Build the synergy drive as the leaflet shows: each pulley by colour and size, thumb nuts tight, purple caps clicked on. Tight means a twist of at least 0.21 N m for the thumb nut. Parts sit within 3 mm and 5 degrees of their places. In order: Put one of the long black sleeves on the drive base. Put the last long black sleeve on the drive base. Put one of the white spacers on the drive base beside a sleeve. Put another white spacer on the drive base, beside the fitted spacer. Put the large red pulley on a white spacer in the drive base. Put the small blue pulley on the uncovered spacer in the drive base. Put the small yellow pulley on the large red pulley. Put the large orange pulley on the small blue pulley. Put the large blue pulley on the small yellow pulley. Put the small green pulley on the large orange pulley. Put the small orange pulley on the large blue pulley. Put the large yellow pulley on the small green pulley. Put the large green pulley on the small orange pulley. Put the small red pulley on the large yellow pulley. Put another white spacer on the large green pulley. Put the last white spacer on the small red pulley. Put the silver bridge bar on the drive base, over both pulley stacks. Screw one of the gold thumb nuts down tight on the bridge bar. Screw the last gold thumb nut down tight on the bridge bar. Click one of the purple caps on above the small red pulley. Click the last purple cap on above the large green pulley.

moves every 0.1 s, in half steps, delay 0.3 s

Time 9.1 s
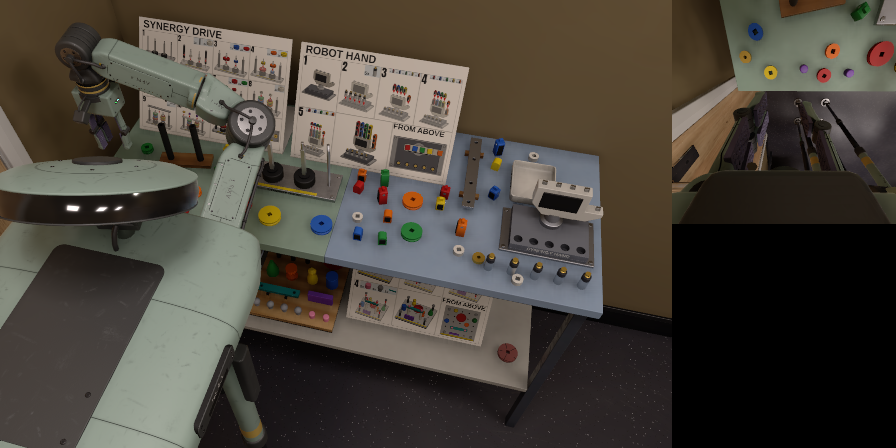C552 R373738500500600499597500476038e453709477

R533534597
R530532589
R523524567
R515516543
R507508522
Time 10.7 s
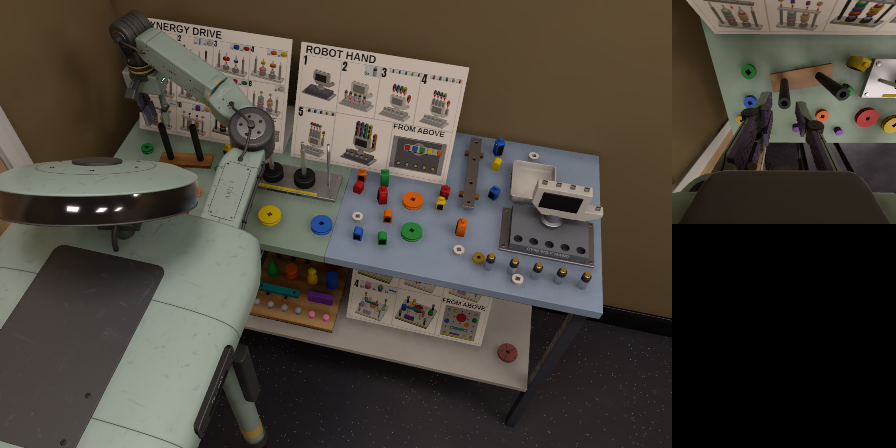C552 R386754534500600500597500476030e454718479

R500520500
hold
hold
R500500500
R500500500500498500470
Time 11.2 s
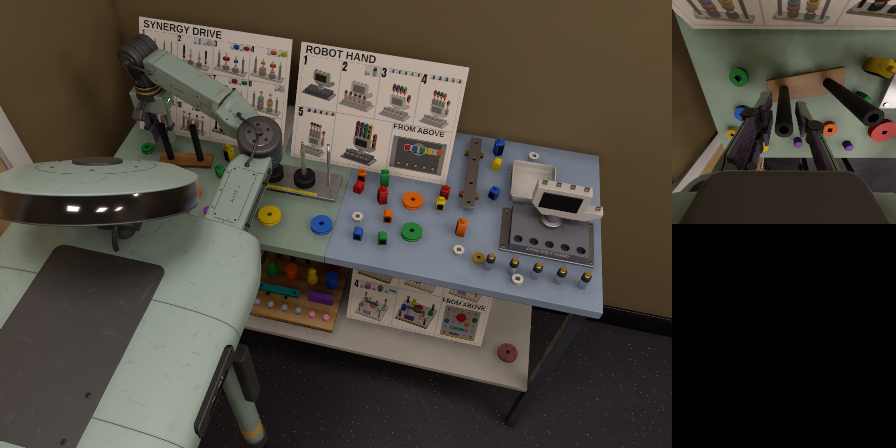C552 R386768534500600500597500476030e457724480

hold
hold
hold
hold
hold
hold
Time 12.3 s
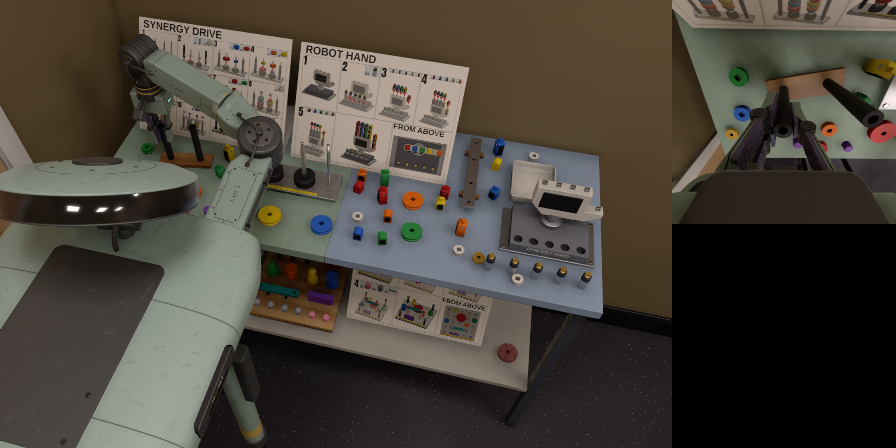C552 R386767534500600500597500477015e457724480

R508414497
R521402495
R534402493
R548406489
R557412487
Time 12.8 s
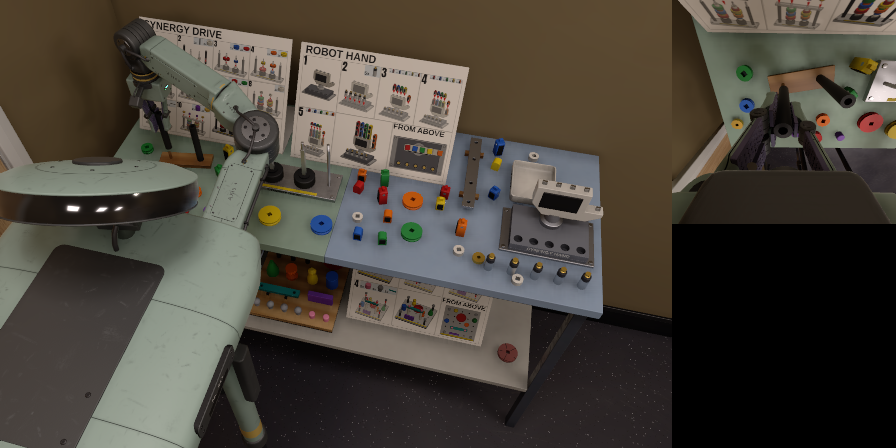C552 R387755534500600500597500476015e455718479

R570422485
R580436483
R591452480
R598468478
R601488478e567494455
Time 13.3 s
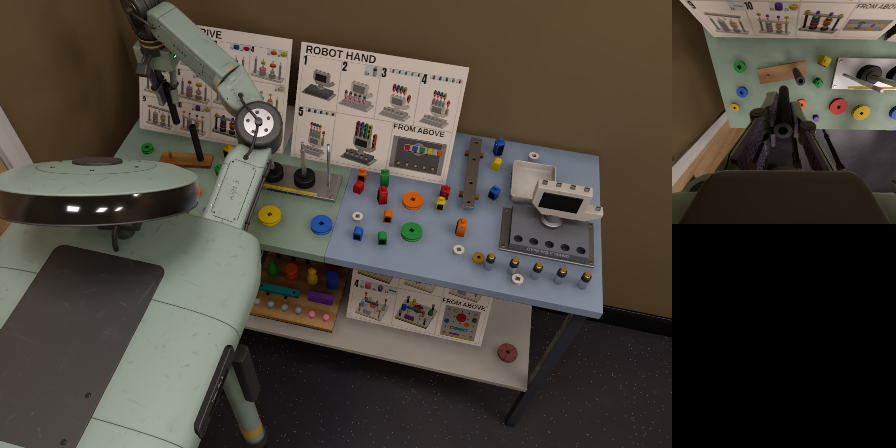C552 R400731531500600500597500477015e459707473

R605504479e571498451
R598514478e567510455
R584518481e557506455
R563518487e540492458
R543510491e525488469
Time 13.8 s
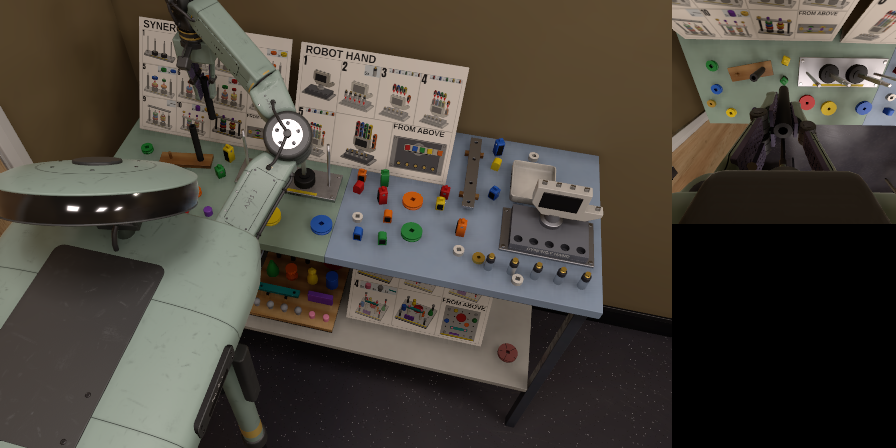C552 R425725525500600500597500477015e476704462

R521504495
hold
hold
R500500500
hold
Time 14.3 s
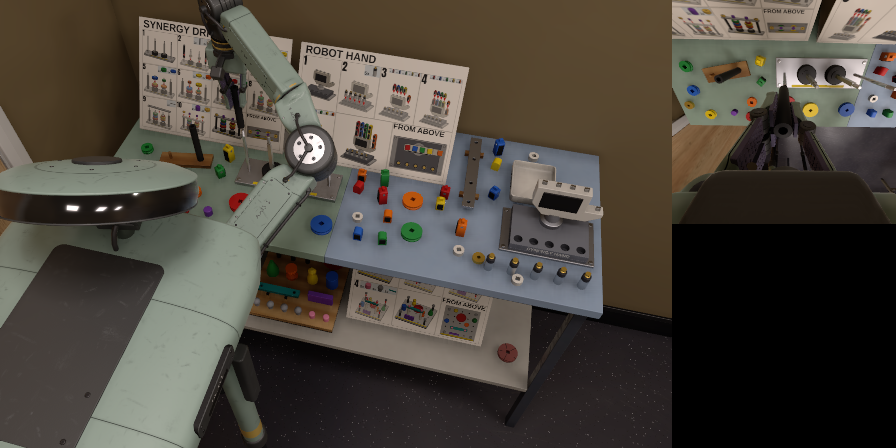C552 R440728522500600500597500476015e485704453

hold
hold
R501510501
R501520501
R503526500
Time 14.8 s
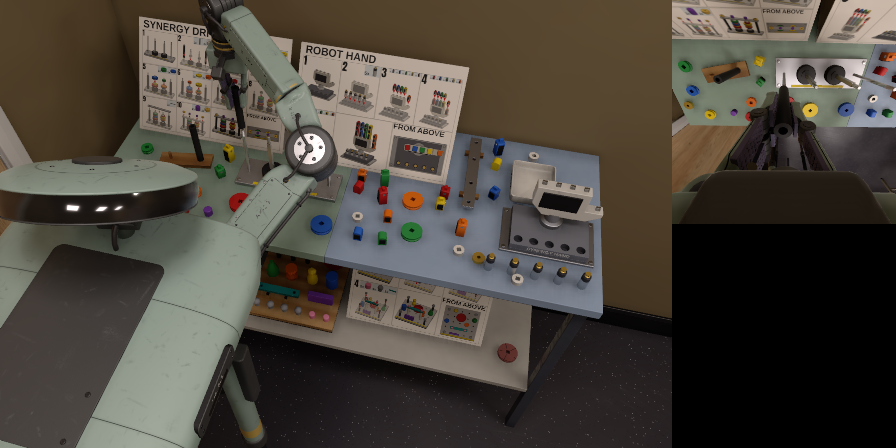C552 R440728522500600500597500476015e485704453

R501528499
R500544500
R500560500
R500576500
R500582500
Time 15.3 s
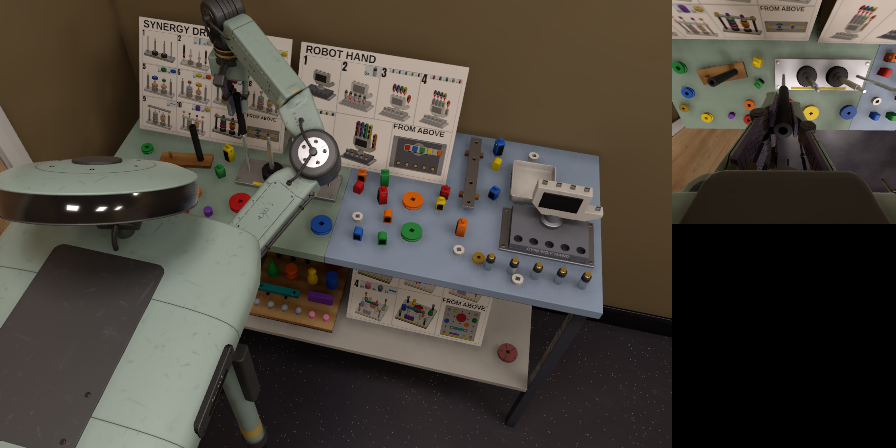C552 R440734522500600500597500476015e487707453

R500584500
R500584500
R500574500
R500564500
R500548500
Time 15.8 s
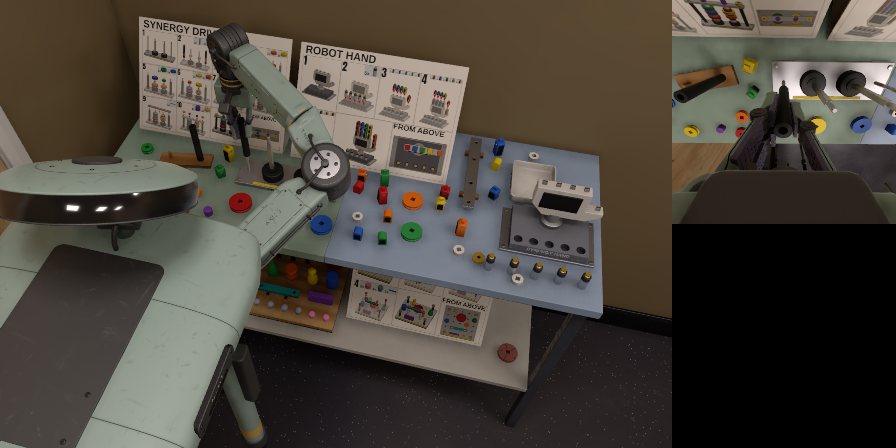C552 R440754522500600500597500476015e492716453

R500530500
R500512500
R500504500
hold
hold
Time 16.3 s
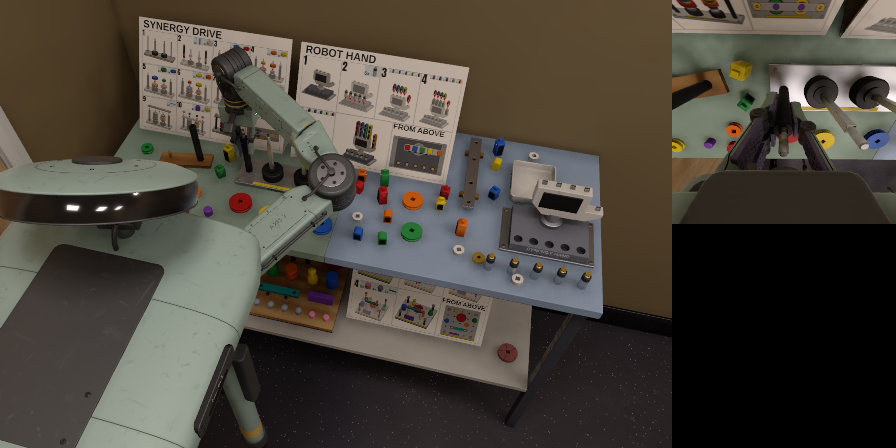C552 R440767522500600500597500477015e495724453

R500500500500500500514
R500498500
hold
R500494500
R500480500
R500460500
R500434500
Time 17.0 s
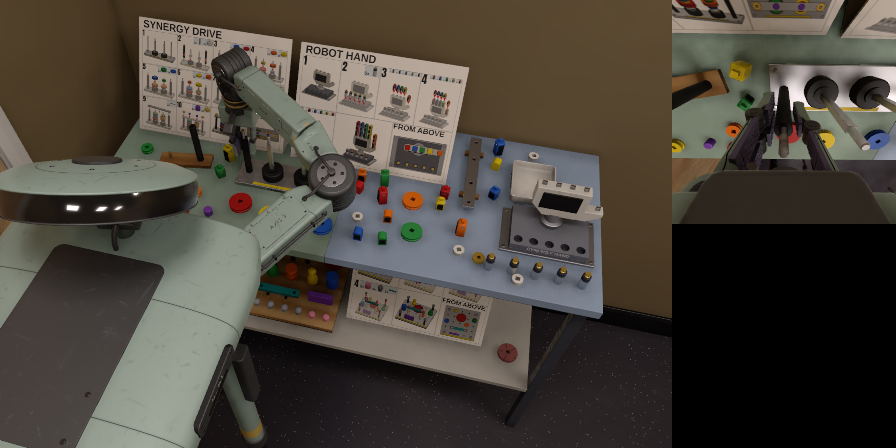C552 R440767522500600500597500476027e495724453

R500414500
R500408500
R497416500
R488440505500502500500
R474470508
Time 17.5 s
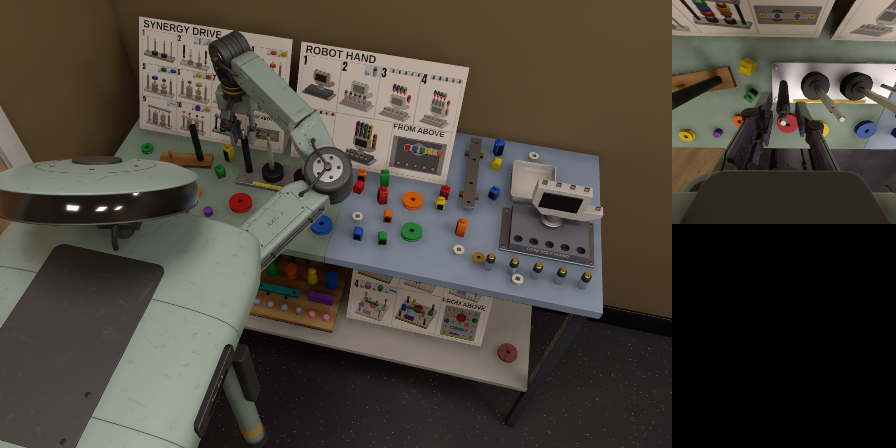C552 R440755522500600500597500476030e493718453

R448498515500504500500
R429516522500506500500
R412524529500508500500
R407528532500508500500
R408526530500506500500
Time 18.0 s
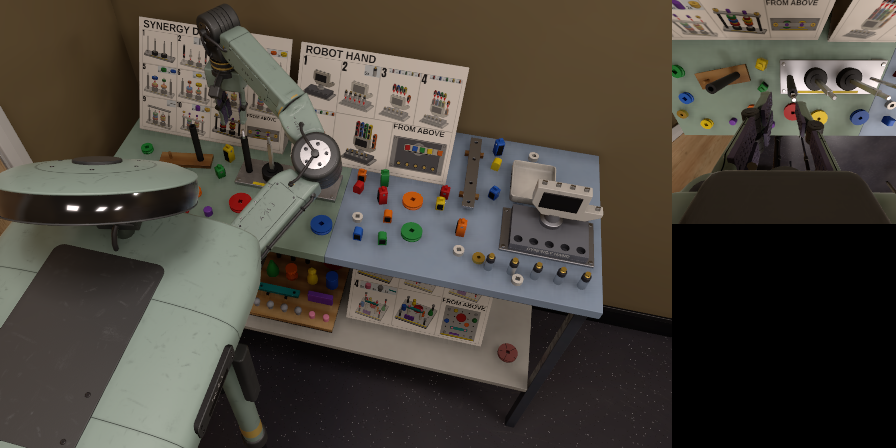C552 R434742524500600500597500475030e487711456

R419524527500506500500
R437518519501506501500
R458512514
R481506507
hold
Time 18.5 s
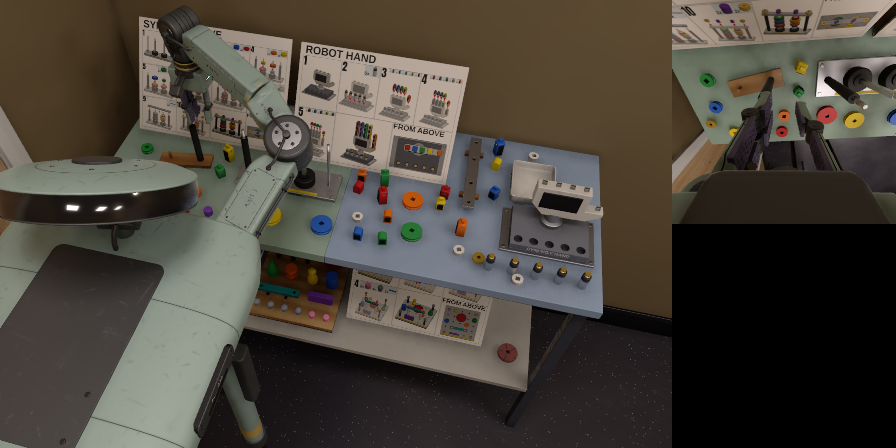C552 R412748531500600499595500469030e472712469

hold
hold
hold
R501520499
R501544499
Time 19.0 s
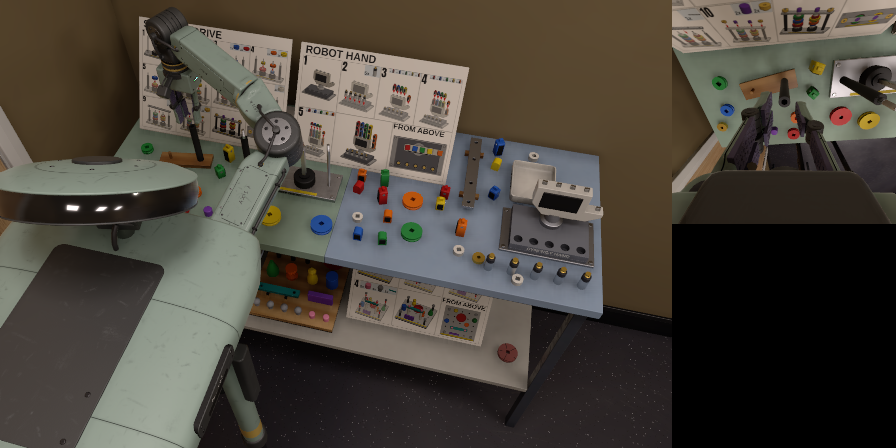C552 R406750533500600500595500467030e468712471

R501566499
R501576499
R500562500
R500544500501500499500
R500520500
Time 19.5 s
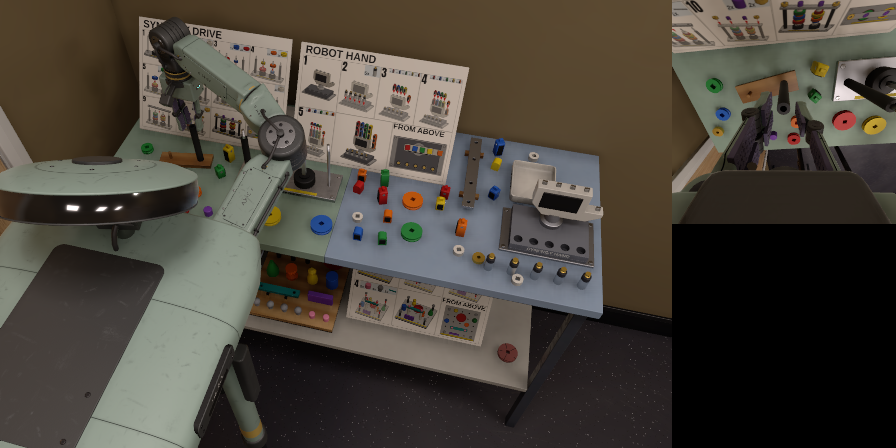C552 R406758533500600500594500467030e470716471

R500506500500500500500
R500500500
hold
R500500500500500500470
hold
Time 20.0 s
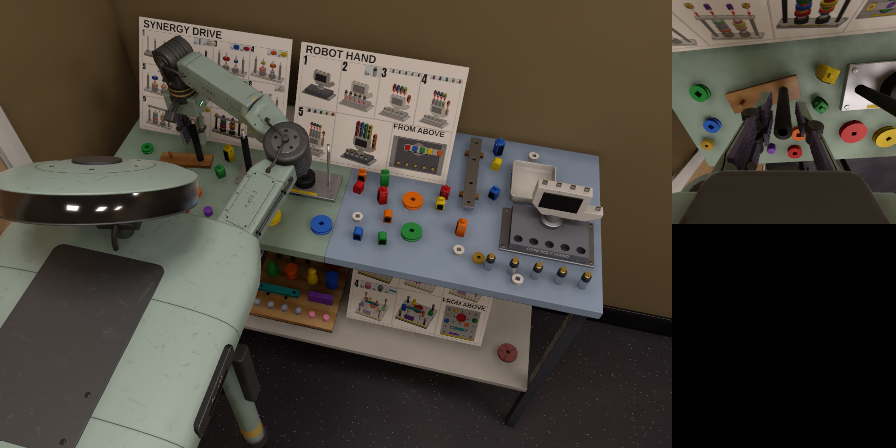C552 R406768533500600500595500467030e472721472

hold
hold
hold
hold
hold
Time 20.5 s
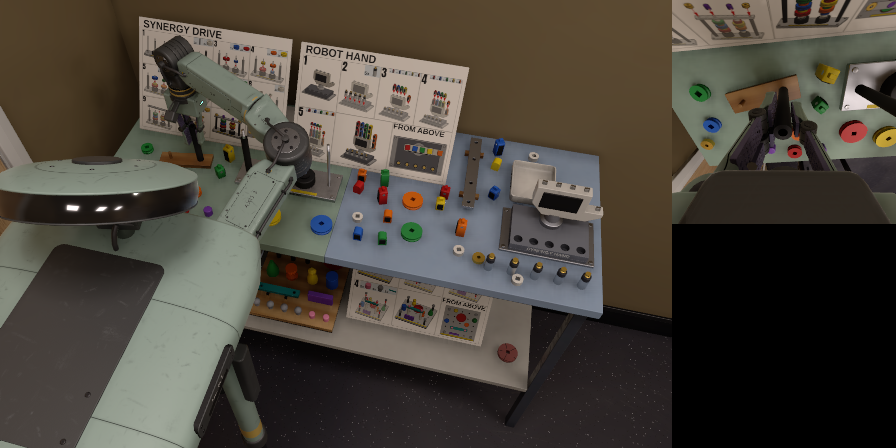C552 R406768533500600500595500467016e472721472

hold
R500496500
R500480500
R499458499
R499432499
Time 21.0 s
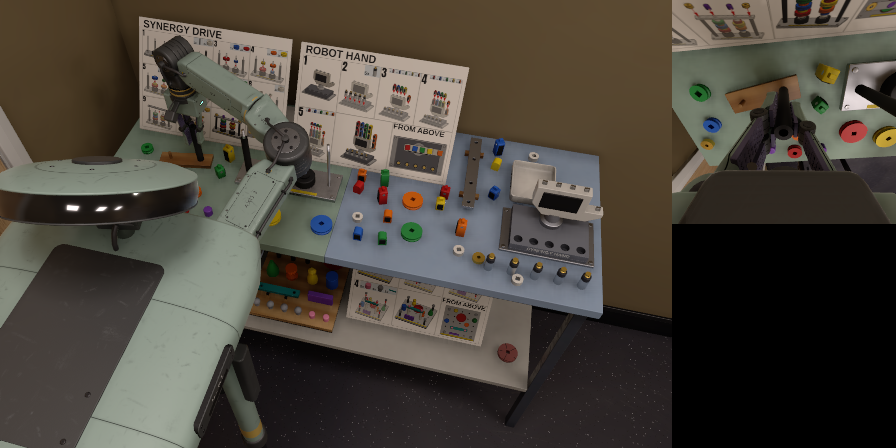C552 R406768533500600500595500467015e472721472

R501410499
R507396498
R517396496
R536404490
R560416484
